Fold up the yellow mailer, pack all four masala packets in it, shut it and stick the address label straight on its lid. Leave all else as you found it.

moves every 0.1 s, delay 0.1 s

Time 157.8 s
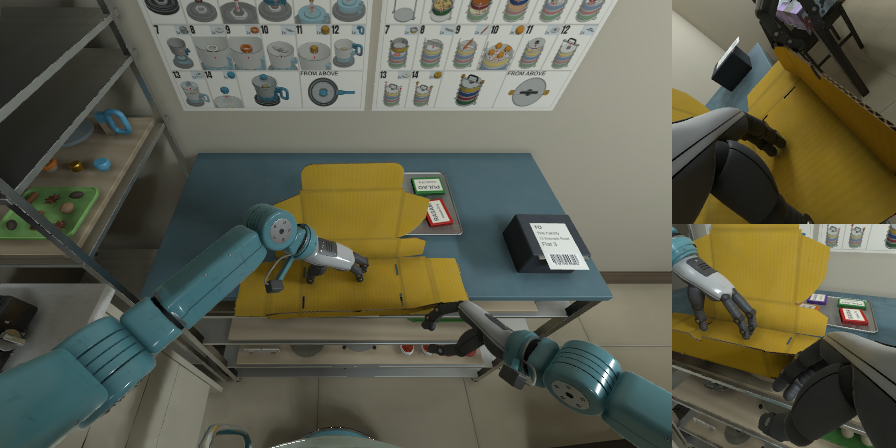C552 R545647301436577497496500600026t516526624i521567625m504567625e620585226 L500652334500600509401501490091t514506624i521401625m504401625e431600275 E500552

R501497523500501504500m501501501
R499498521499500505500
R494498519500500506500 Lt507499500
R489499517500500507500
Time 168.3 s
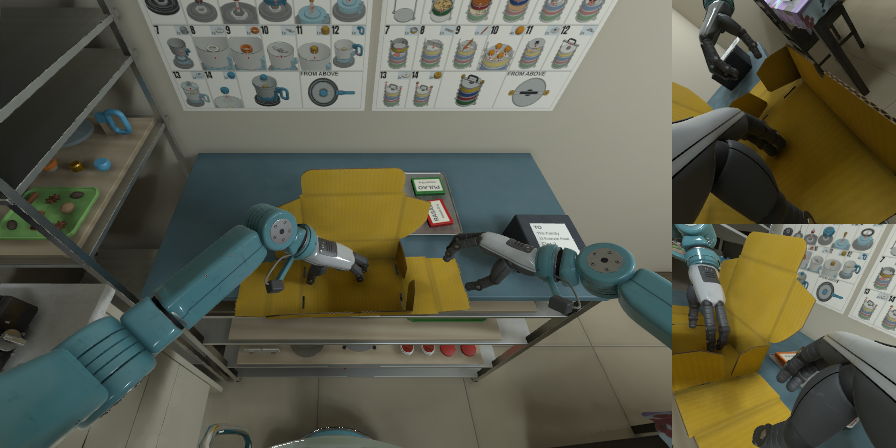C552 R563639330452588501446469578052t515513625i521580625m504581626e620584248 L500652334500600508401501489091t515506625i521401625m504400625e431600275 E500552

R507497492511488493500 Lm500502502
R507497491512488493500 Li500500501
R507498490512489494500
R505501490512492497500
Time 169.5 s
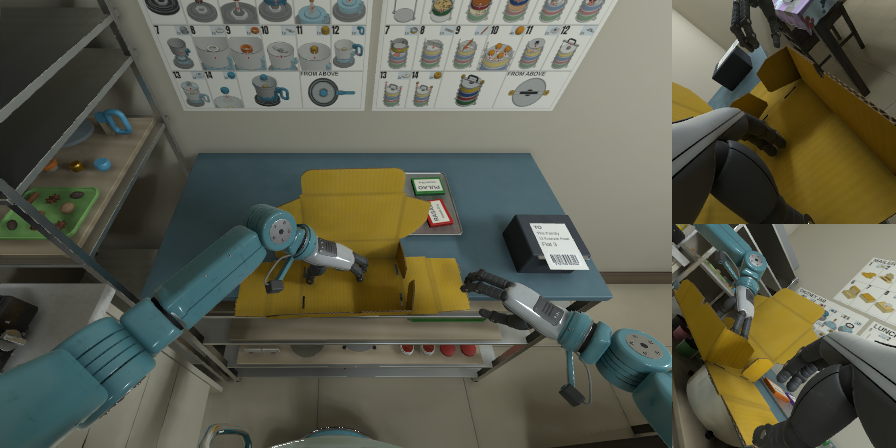C552 R568643316453574549444433548052t515513625i521580625m504581626e608596219 L500652334501600508401502489091t515506624i521401625m504400625e431601275 E500552

R500525494510507506500
R498534503505504503500 Lm500502501
R494525513502501501500
R491509518
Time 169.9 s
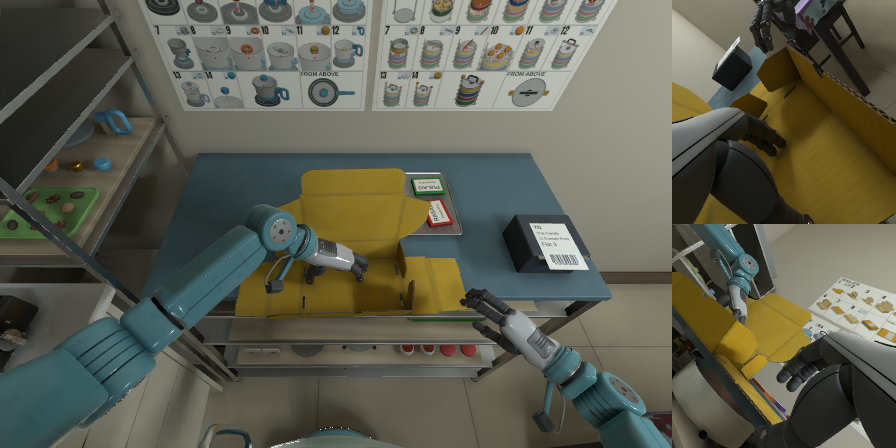C552 R568652313453561564455421542052t515513625i521580625m504581626e592605217 L500652334501600509401502489091t515506624i521401625m504400625e431601275 E500552

R489501520
R490500518e500503512 Lt503494502
R494500512
R498500505
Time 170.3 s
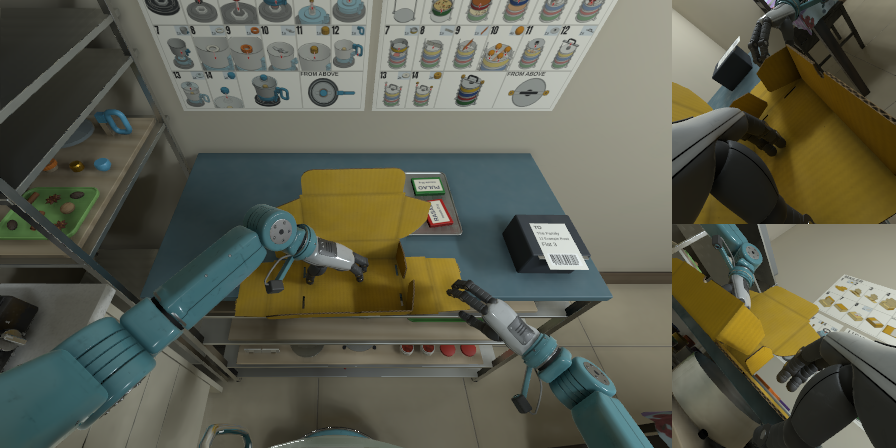C552 R564654320453561564455421542052t515513625i521580625m504581626e590607223 L500652334501600509401501489091t515506624i521401625m504400625e431601275 E500552

hold
hold
R500490501500499500500 Lt503494501
R500479502500498500500
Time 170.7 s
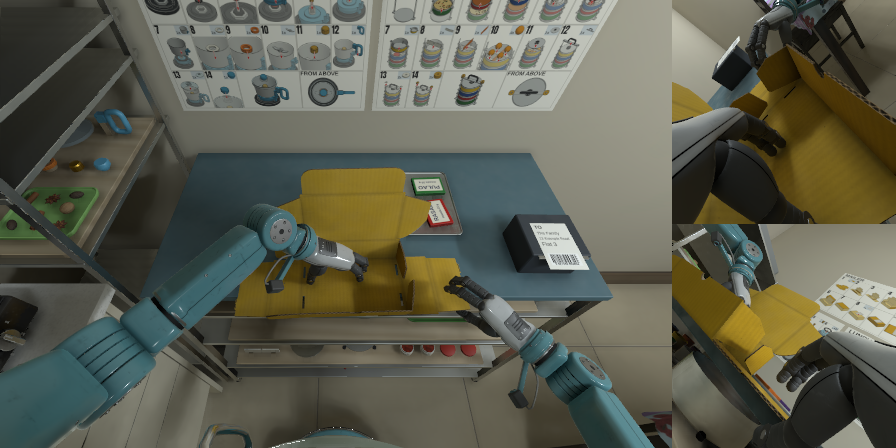C552 R563653321453561564455421542052t515513625i521580625m504581626e590607224 L500652334500600508401501489091t515506625i521401625m504400625e431600275 E500552

R499473503499496500500
R496470504499494500500
R493469504500493500500e521488501
R490470504500493499500
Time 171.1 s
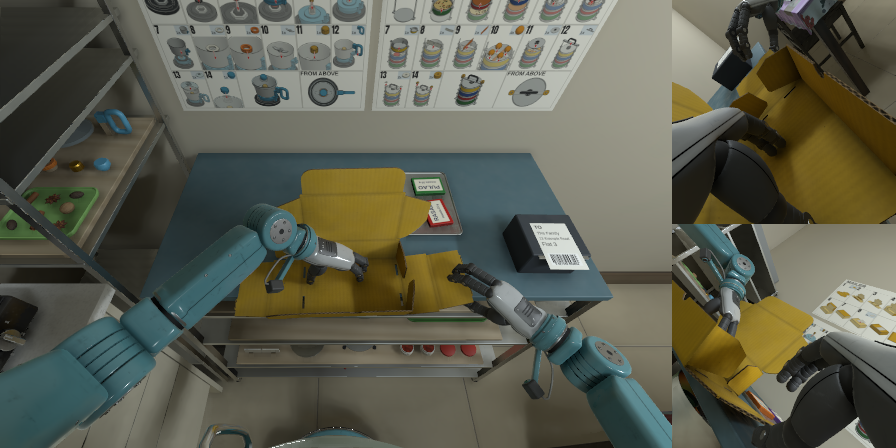C552 R562641322449562560452422539053t515513625i521580625m504581626e596604222 L500652334500600508401501489091t515506624i521401625m504400625e431600275 E500552

R486471503500493499500
R482473502499493500500
R479475502499493500500t500502500 Lm500503502
R477478501500494500500
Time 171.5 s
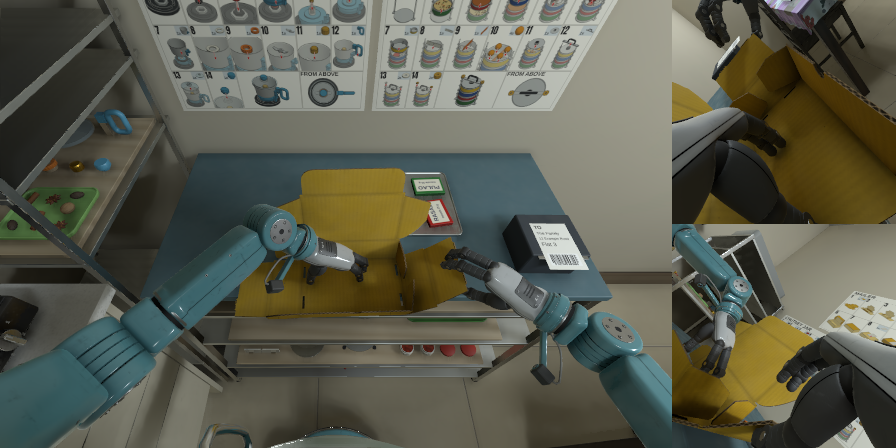C552 R555629323444563554447423535054t515512625i521580625m504581626e604600223 L500652334500600508401501489091t515506624i521401625m504400625e431600275 E500552

R474480500500495500500t500503499
R472483500500495500500e508496509
R470487500500496500500t500503499e507497511
R469491500500497500500t500503500e503499511
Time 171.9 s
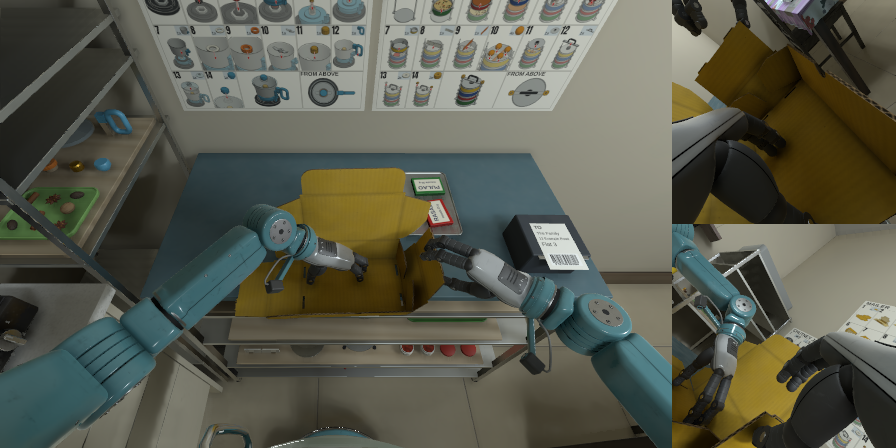C552 R544621322440563549444423531053t515513624i521580625m504581626e607598227 L500652334501600509401502489091t515506624i521401625m504401626e431600275 E500552

R469494500499496499500e500500513
R471497500499496498500e500501516 Lt502493501
R472502500499495498500 Lm500503501
R474507500499495498500
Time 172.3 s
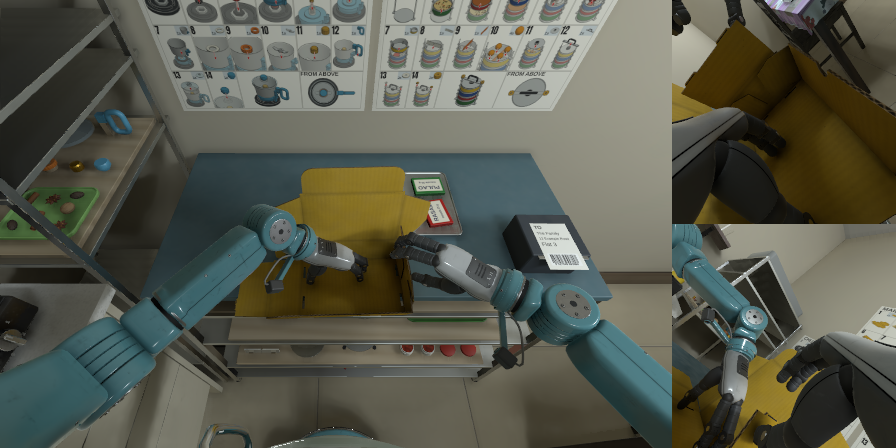C552 R531619321439565546441424528052t514514624i521580625m504581626e608598232 L500652334501600509401502489091t515506624i521401625m504401626e431600275 E500552

R476512501499494498500
R479517501498494498500 Lt502492502
R482522501498495497500t502502501
R486523500499495497500 Lt502491502
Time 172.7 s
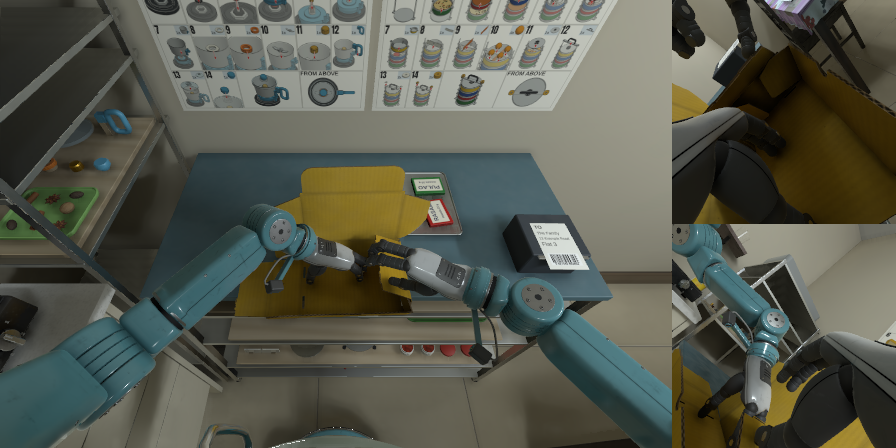C552 R521624321438568539436427525051t513514624i521580625m504581626e605600239 L500652334501600509401502489091t515506624i521401625m504401625e431601275 E500552

R492516500t503500501
R497507501t503498500 Lm500503501
Rt503496500
hold
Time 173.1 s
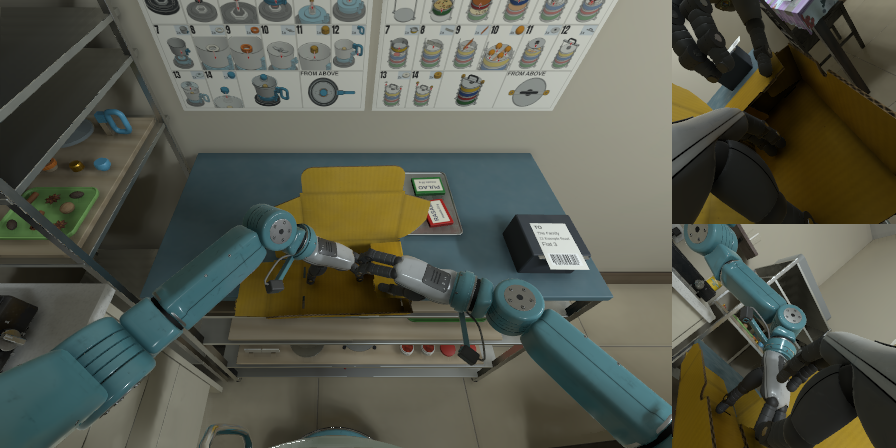C552 R518629321438569537434429523048t515517624i521580625m504581626e602602241 L500652334500600509401501489091t515505625i521401625m504400625e431601275 E500552

Rt502495500
Rt502495500
Rt502494500 Lt502492501
hold
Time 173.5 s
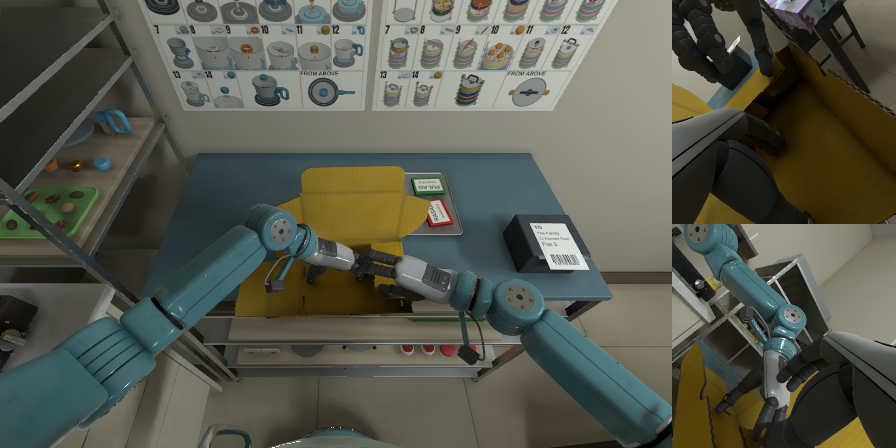C552 R518629321438569537434429523050t516516624i521580625m504581626e601602241 L500652334500600508401501489091t515505625i521401625m504400625e431601275 E500552

Rt501494500
R503499501
R515486504500501500500
R530475507500502501500t501495501e523484498 Lm500504501
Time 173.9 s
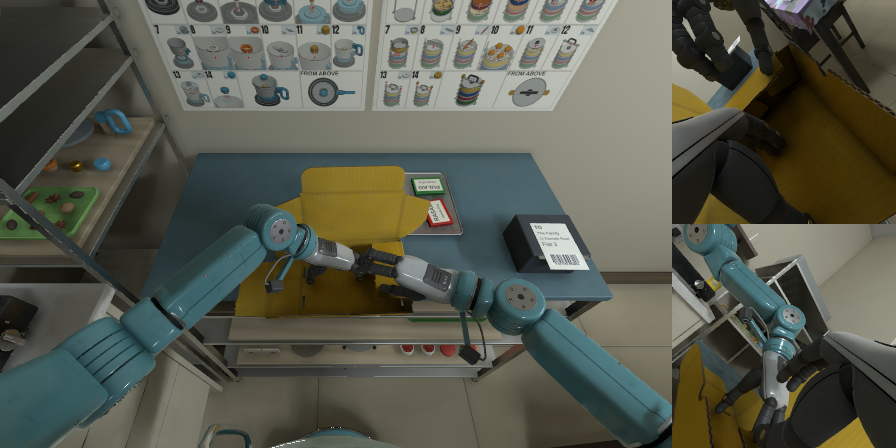C552 R519628321438569537434429523052t516513624i521580625m504581626e602602241 L500652334500600508401501489091t515506624i521401625m504400625e431600275 E500552

R541479508500501502500e521485495
R547490507501499503500t499498500e513490492 Lt503491502
R550500507502497503500
R551505508502496503500t499500500 Lt503490502
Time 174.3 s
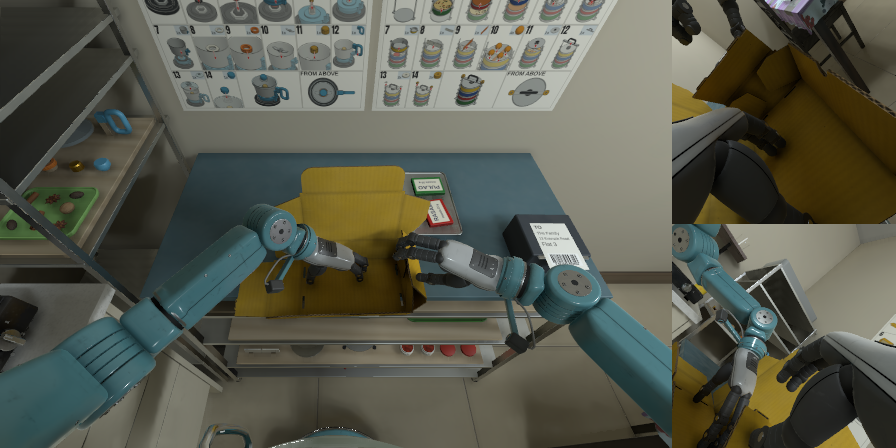C552 R537621324436567538436427522056t516510625i521580625m504581626e610596239 L500652334500600508401501489091t515506624i521401625m504400625e431601275 E500552

R551510509502495503500t499503500
R548515511502495502500
R537525515502495500500t499503500
R524532517502495497500t500502500e491501532
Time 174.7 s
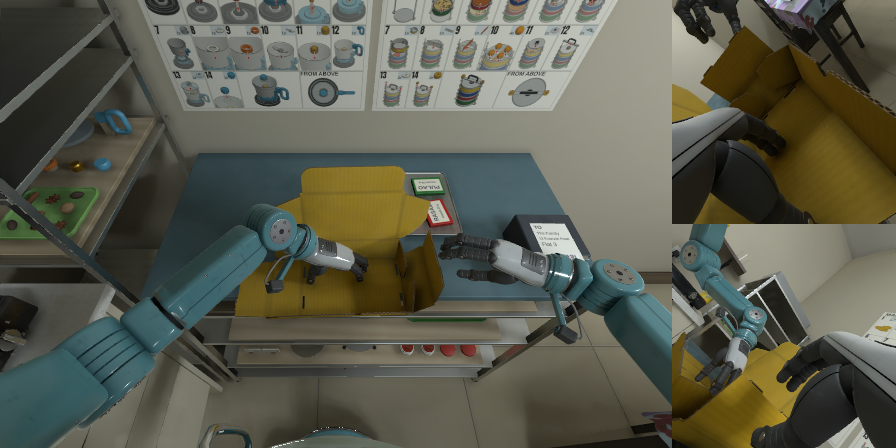C552 R557626327432564535437424515054t515512625i521580625m504581626e610596242 L500652334500600509401501489091t515505625i521401625m504400625e431600275 E500552

R512523512 Lm500505501
hold
hold
hold
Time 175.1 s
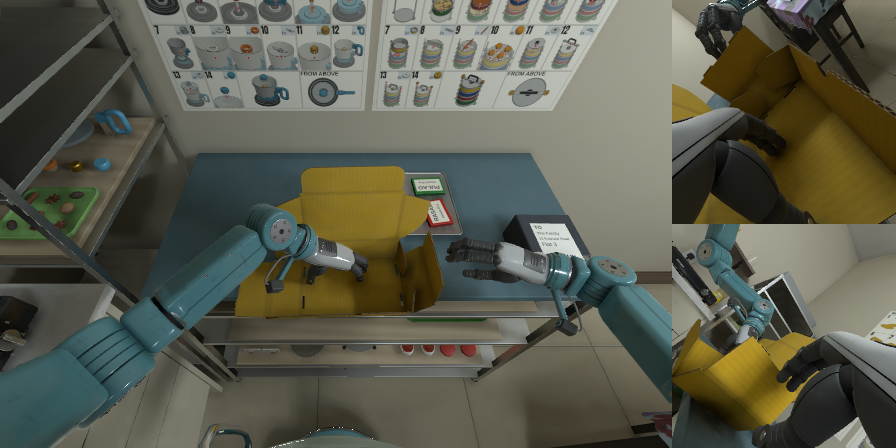C552 R562634331432565534435425511052t515513625i521580625m504581626e607596250 L500652334500600508401501489091t515505625i521401625m504400625e431600275 E500552

L497496498t502493502i500498501m500502502
L497480498499499501500t503497501i500494499m500497502
L499471498499494501500t501505499m500494500e496500498
L499474494498489502500t499511498m500493499
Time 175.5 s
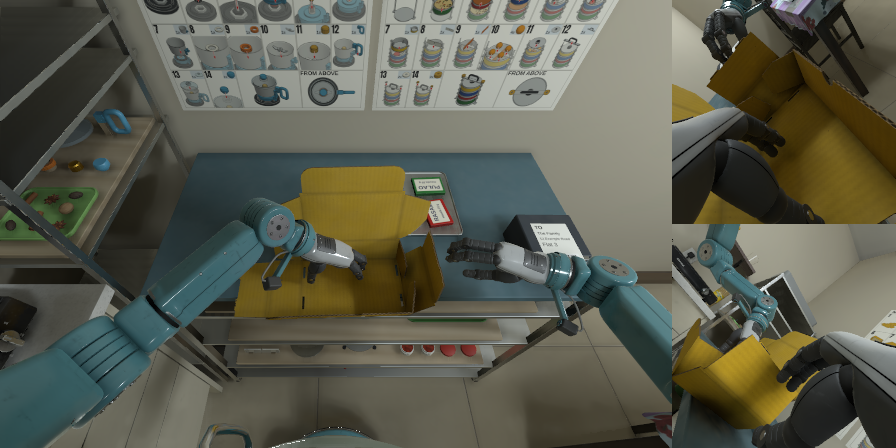C552 R562634330432565533434426512052t515513625i521580625m504581626e608596250 L499646333499600508401500488088t517500626i521397625m504400627e430600275 E500552

L499481491498485503500t498510498
L498485490498483503500t498507498i500499500
L498487489497482503500
L498487489497482504500
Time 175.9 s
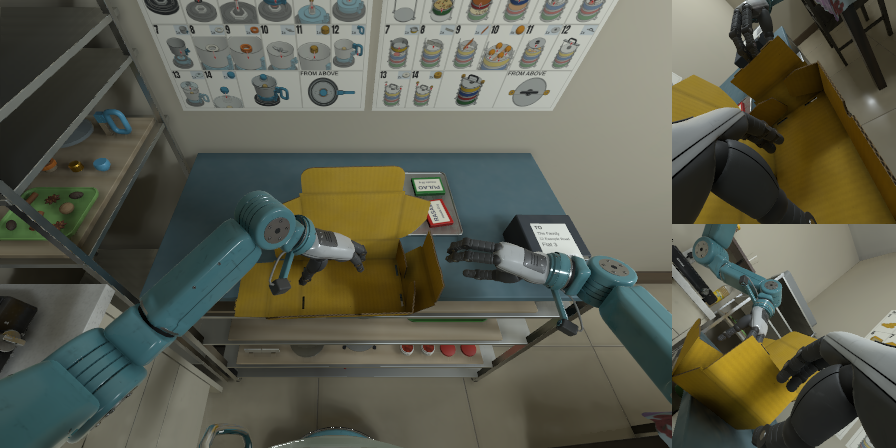C552 R562634330432565534434426512052t515513625i521580625m504581626e607596250 L499638329494600504406496466097t516512623i521394624m504394626e429602272 E500552

L498487489497482504500
L498488489498482503500e502503496
L498493489498481503500e498501499
L497499489497481504500
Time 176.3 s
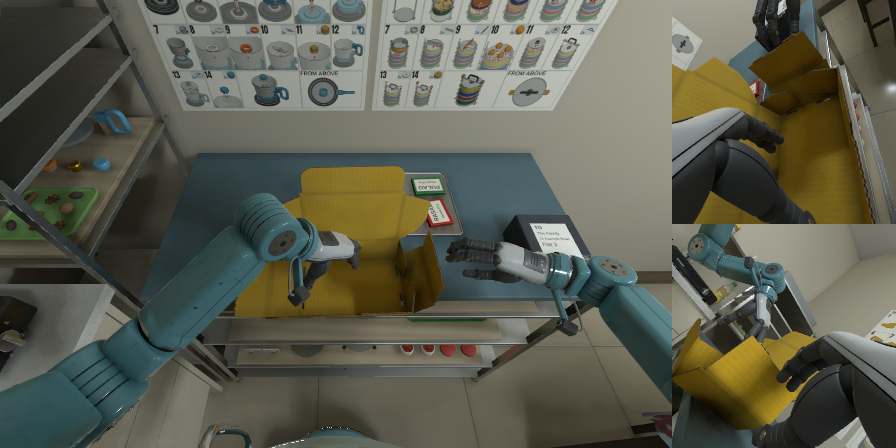C552 R562634330432565534434426512052t515513625i521580625m504581626e607596250 L497633324489599498419490442097t515512623i521394624m504394626e430604269 E500552

L498503490497482504500e504503495
L498506489497482503500e501501497
L498506489498482503500e502502496
L497506489498482504500e506504494
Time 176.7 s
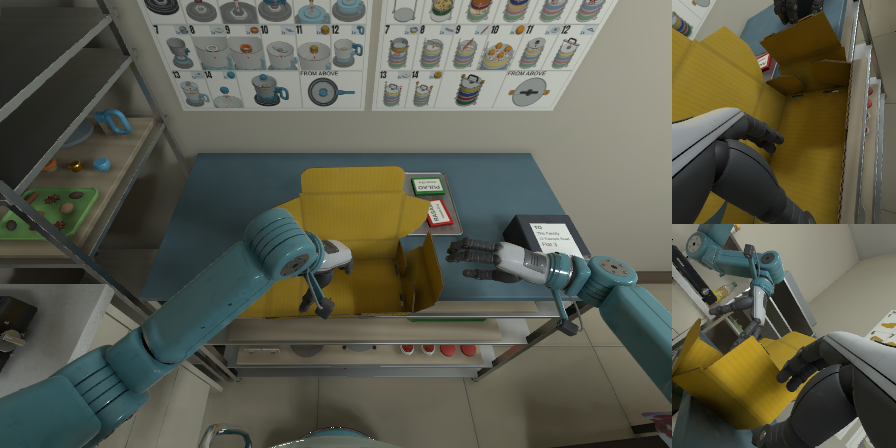C552 R562634330432565534434426512052t515513625i521580625m504581626e607596250 L496634319486598490439483423097t515512623i521394624m504394626e430605268 E500552

L498506489497482503500e504501498
L498507490497483503500e502500500
L498516495499489502500
L500525498
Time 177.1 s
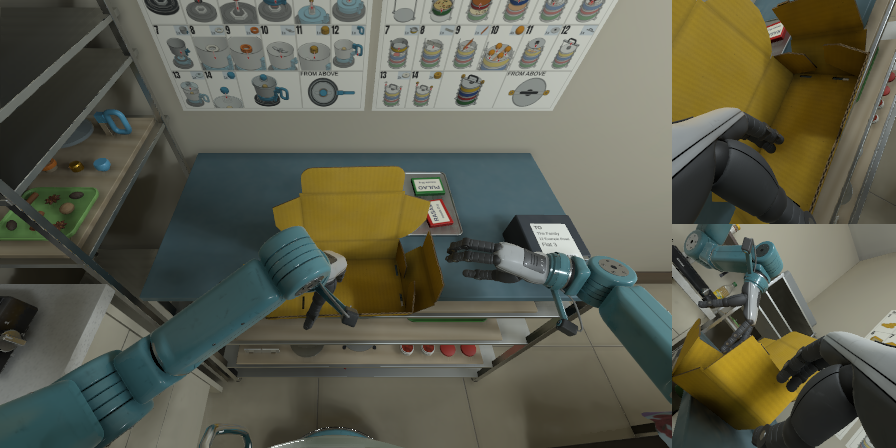C552 R562634330432565534434426512052t515513625i521580625m504581626e607596250 L495637314485597483461478411097t515512623i521394624m504394626e432605267 E500552

L500525501
L500521503
L500516505
L500512504
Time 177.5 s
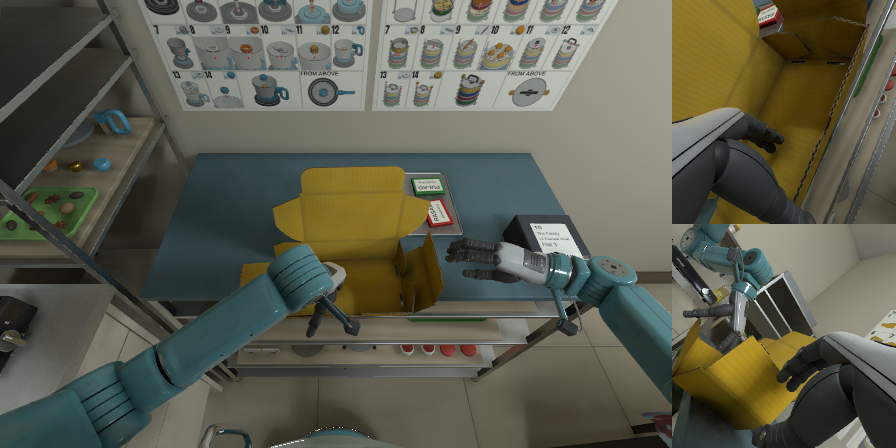C552 R562634330432565534434426512052t515513625i521580625m504581626e607596250 L495647315484597483462478410097t515512623i521394624m504394626e432607264 E500552

L500511503
L499513501
L498513499498500501500m500495500
Lm501493500
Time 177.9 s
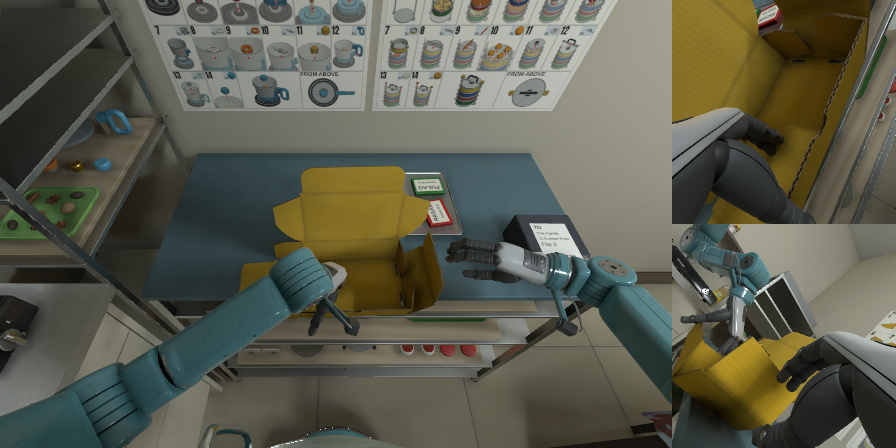C552 R562634331432565534434426512052t515513625i521580625m504581626e607596250 L496649317486598486462481410097t515513622i521394624m504399625e432607264 E500552

Lm501491500
Lm501490500
Lt500507497
Lt500502500m501490500
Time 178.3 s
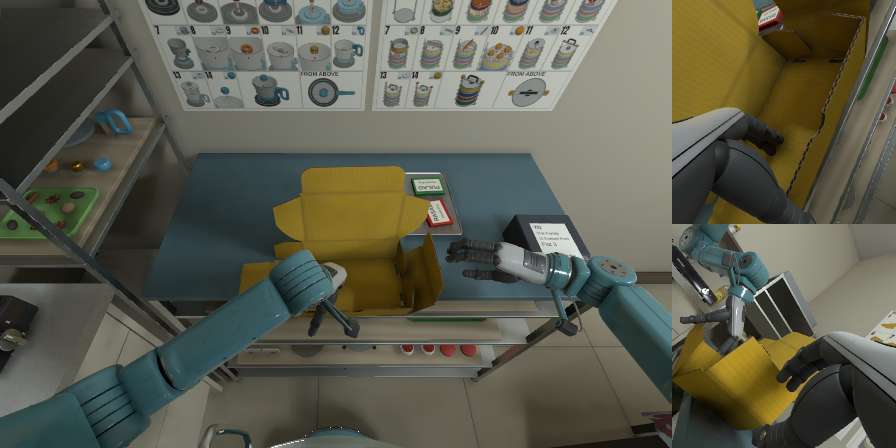C552 R562634331432565534434426512052t515513625i521580625m504581626e607596250 L496650317486598486462482409097t515513622i521394624m504399625e432607263 E500552

hold
hold
hold
hold
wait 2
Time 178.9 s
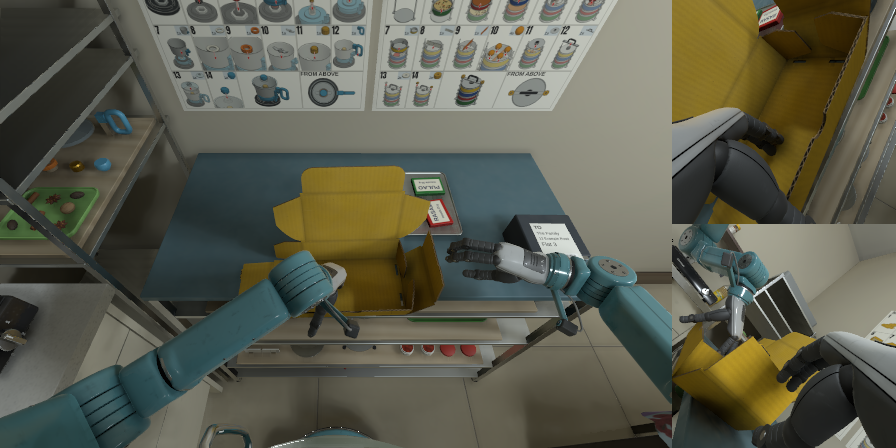C552 R562634331432565534434426512052t515513625i521580625m504581626e607596250 L496650317486598487462482409097t515515622i521394624m504399625e432607263 E500552

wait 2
Lt501494502
Lt503487502
Lt503485503
Lt500493501
hold
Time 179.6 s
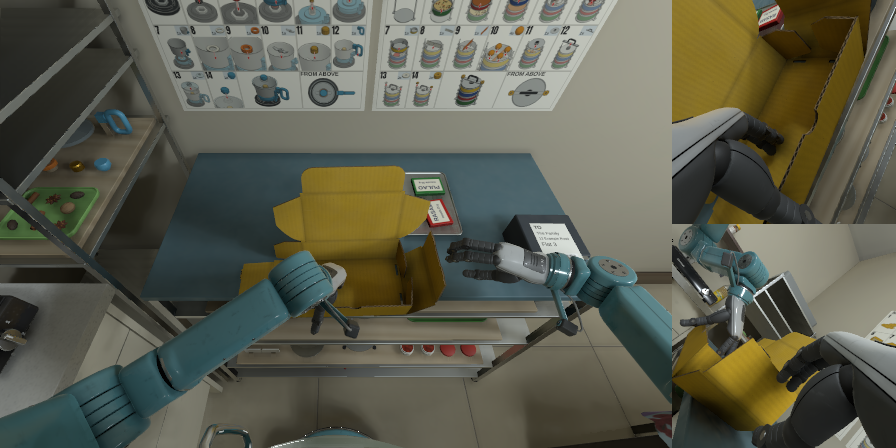C552 R562634331432565534434426512052t515513625i521580625m504581626e607596250 L496650317486598487462482409094t518504624i521394624m504399625e432607263 E500552

hold
Lt502499500
hold
Lt502499500
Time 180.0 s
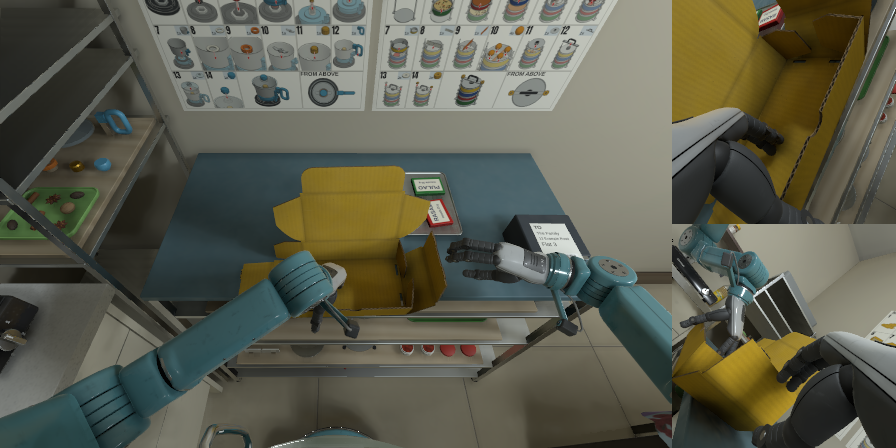C552 R562634331432565534434426512052t515513625i521580625m504581626e607596250 L496650317486598487462482409092t518503625i521394624m504399625e432607263 E500552

hold
hold
hold
L498509499493500503500
L499508500491500504500
